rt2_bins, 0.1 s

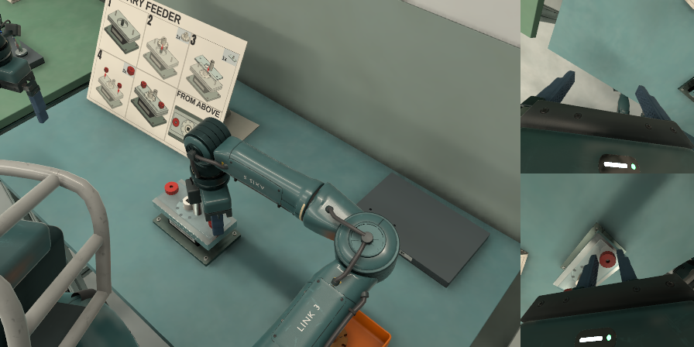R 417 -64 85, 0 0 -100, -82 -57 0, 34. L 473 396 179, 0 0 -100, 0 -100 0, 110. Base. Camera -116 -350 874, 63 23 -74, 35 -94 0

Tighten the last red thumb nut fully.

0 128 128 128 128 128 170 177 128 128 128 128 128 128 0 128 128 128
